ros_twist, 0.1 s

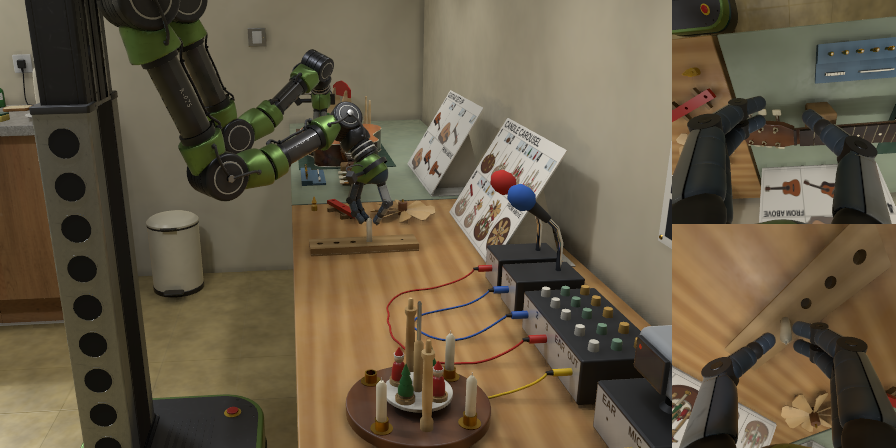R 528 3 80, 0 0 -100, -81 59 0, 19, tips 0 -18 145, 12 17 147, -12 18 147. L 443 540 173, 0 0 -100, 17 99 0, 40, tips 0 29 146, 12 -28 147, -12 -28 147. Base. Camera 353 -1539 576, 6 95 -31, 100 -7 -2

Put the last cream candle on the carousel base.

right_twist: {linear: {x: 0.001, y: 0.003, z: -0.023}, angular: {x: 0.00, y: 0.00, z: 0.00}}
right_gripper: {position: 0.016}
right_thumb: {thumb_x: 0.000, thumb_y: 0.009, thumb_z: -0.001}
right_index: {index_x: 0.000, index_y: -0.015, index_z: -0.006}
right_middle: {middle_x: 0.000, middle_y: 0.000, middle_z: 0.000}
left_twist: {linear: {x: 0.000, y: 0.000, z: 0.000}, angular: {x: 0.00, y: 0.00, z: 0.00}}
left_gripper: {position: 0.040}
left_thumb: {thumb_x: 0.000, thumb_y: 0.000, thumb_z: 0.000}
left_index: {index_x: 0.000, index_y: 0.000, index_z: 0.000}
left_middle: {middle_x: 0.000, middle_y: 0.000, middle_z: 0.000}
cmd_vel: {linear: {x: 0.000, y: 0.000}, angular: {z: 0.00}}
